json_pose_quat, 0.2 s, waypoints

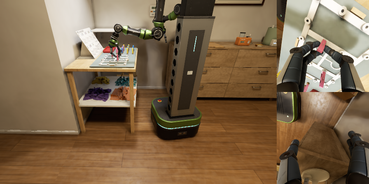R 617 0 868, 2 -6 -100, 94 35 0, 126, tips 0 -75 146, 12 74 147, -12 74 147. L 101 602 830, -1 -18 -98, -23 96 -18, 3, tips 0 9 144, 12 -15 147, -12 -5 145. Base. Camera -1268 636 1188, 87 -15 -48, -17 -99 0
{"right": {"position": [0.617, 0.000, 0.868], "rotation": [0.026, 0.570, 0.821, -0.019], "gripper": 0.126, "thumb": [0.000, -0.075, 0.146], "index": [0.012, 0.074, 0.147], "middle": [-0.012, 0.074, 0.147]}, "left": {"position": [0.101, 0.602, 0.830], "rotation": [0.013, 0.113, -0.989, 0.090], "gripper": 0.003, "thumb": [0.000, 0.009, 0.144], "index": [0.012, -0.015, 0.147], "middle": [-0.012, -0.005, 0.145]}, "base": [0.000, 0.000, 0.000]}

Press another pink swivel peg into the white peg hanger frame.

{"left": {"position": [0.101, 0.601, 0.845], "gripper": 0.009, "thumb": [0.000, 0.013, 0.144], "index": [0.012, -0.018, 0.147], "middle": [-0.012, -0.009, 0.145]}}
